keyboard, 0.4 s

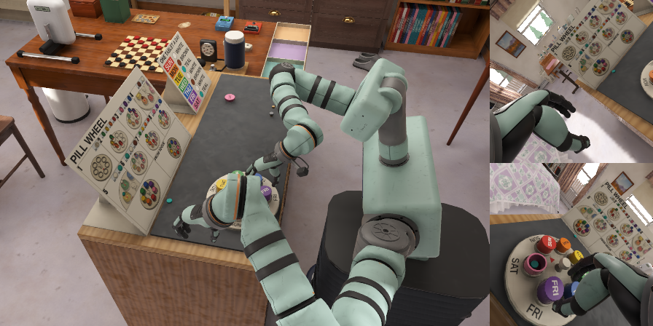R 60 809 710, 0 100 -1, -100 0 9, 47, tips 12 9 104, 18 69 105, 3 69 105. L -89 672 444, 1 100 0, 96 0 -29, 45, tips 13 -11 105, 18 -69 106, 3 -68 105. Camera 881, 1 72 70, 100 -1 0

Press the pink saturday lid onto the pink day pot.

R> a17 r9 w72 e4 middle 1 0 0
